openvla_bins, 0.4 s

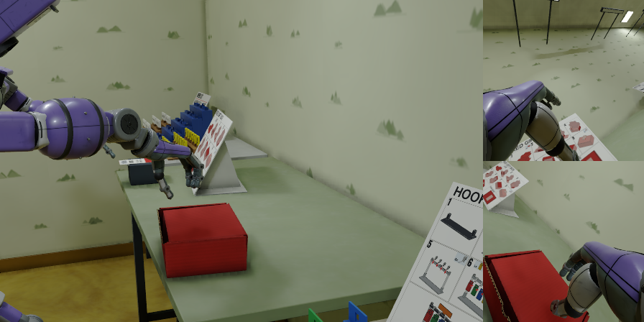R -140 60 1305, 22 90 37, 72 -41 57, 43, tips 15 18 124, 21 76 125, 4 76 125, -13 77 122. L -422 -71 1960, 85 47 -21, -39 86 34, 72, tips 15 12 123, 15 -105 124, 6 -43 74, -10 -40 66. Base. Camera 1305, -3 -98 -21

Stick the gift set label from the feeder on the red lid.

128 128 128 128 128 128 115 128 128 128 128 128 128 128 128 128 128 128 128 128 128 128 128 128 128 190 128 128 128 128 128 128 128 128 128 128 128 128 121 176 136
